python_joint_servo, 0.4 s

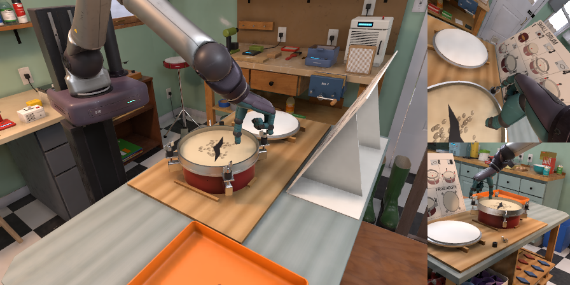R joints -3 45 7 78 40 46 -88, 623 186 119, 0 0 -100, 33 94 0, 56, tips 15 0 125, 14 97 125, 6 43 74, -10 40 66, -21 39 60. Torso joints 754. Base. Camera 1024 -319 469, -64 58 -50, 69 72 -5
arm.servo_j([-0.055, 0.790, 0.127, 1.357, 0.691, 0.803, -1.543])
arm.gripper.move(0.056)
arm.move_thumb(0.015, 0.000, 0.125)
arm.move_index(0.014, 0.097, 0.125)
arm.move_middle(0.006, 0.043, 0.074)
arm.move_ring(-0.010, 0.040, 0.066)
arm.move_little(-0.021, 0.039, 0.060)
torso.move(0.754)
base.move(0.000, 0.000, 0.000)

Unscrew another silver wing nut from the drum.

arm.servo_j([-0.055, 0.762, 0.139, 1.410, 0.699, 0.782, -1.554])
arm.move_thumb(0.015, -0.001, 0.124)
arm.move_index(0.017, 0.096, 0.124)
arm.move_middle(0.006, 0.044, 0.074)
arm.move_ring(-0.010, 0.040, 0.065)
